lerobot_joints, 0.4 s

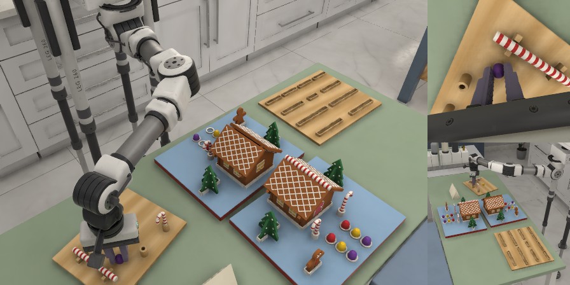R joints 3 96 99 65 80 85 -38, 768 -370 28, 0 0 -100, -48 -88 0, 17. Torso joints 561. Base. Camera 1234 -487 781, -56 47 -68, 65 76 0
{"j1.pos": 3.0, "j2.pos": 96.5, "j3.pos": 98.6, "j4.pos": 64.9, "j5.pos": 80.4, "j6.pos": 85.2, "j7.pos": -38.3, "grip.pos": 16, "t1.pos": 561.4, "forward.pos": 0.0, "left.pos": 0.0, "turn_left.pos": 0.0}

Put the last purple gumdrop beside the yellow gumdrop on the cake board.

{"j1.pos": 2.8, "j2.pos": 97.8, "j3.pos": 97.9, "j4.pos": 65.2, "j5.pos": 79.7, "j6.pos": 86.4, "j7.pos": -38.4, "grip.pos": 0, "t1.pos": 561.4, "forward.pos": 0.0, "left.pos": 0.3, "turn_left.pos": 0.0}
